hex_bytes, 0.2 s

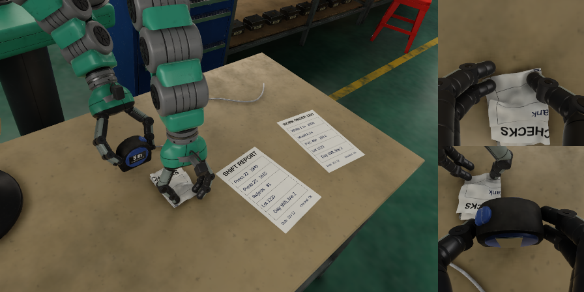R -110 536 500, 47 66 -58, -77 -1 -64, 64, tips 0 -42 145, 12 38 146, -12 40 146. L 15 583 436, 14 97 -17, -88 5 -47, 33, tips 0 26 145, 12 -25 147, -12 -24 146. Camera 602, 10 70 71, 99 -14 0

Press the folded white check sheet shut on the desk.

7E78FA82E7F87B58169C8800800800800800800800800800800800800800800800AFD800800800800800800800800800
